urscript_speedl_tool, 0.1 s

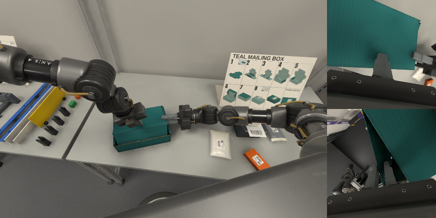R 3 531 351, -99 9 -6, 10 93 -34, 14. L -103 503 315, 22 95 22, 94 -26 21, 0. Head -14 52. Camera 651, 0 79 61, 100 0 0

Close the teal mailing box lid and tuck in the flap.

speedl(in_tool([0.004, -0.003, -0.010, 0.00, 0.00, 0.00]), a=5) # right
rq_move(209) # right
speedl(in_tool([0.000, 0.000, 0.000, 0.00, 0.00, 0.00]), a=5) # left
rq_move(255) # left
set_head([0.00, 0.00])
